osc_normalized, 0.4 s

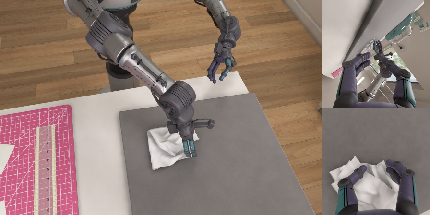R 500 -348 879, 34 -1 -94, 45 -87 18, 33, tips 0 -22 96, 8 22 97, -8 22 97. L 466 -133 921, 23 -93 -29, 74 -3 67, 18, tips 0 15 96, 8 -14 97, -8 -14 97. Camera 583 -679 1510, -28 51 -82, 85 52 3

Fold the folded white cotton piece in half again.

[-0.044, 0.061, -0.014, 0.025, 0.030, -0.015, 0.21, 0.000, 0.000, 0.000, 0.000, 0.000, 0.000, 0.000, 0.000, 0.000, 0.000, 0.000, 0.000, 0.000, 0.000, 0.000, 0.57, 0.000, 0.000, 0.000, 0.000, 0.000, 0.000, 0.000, 0.000, 0.000]
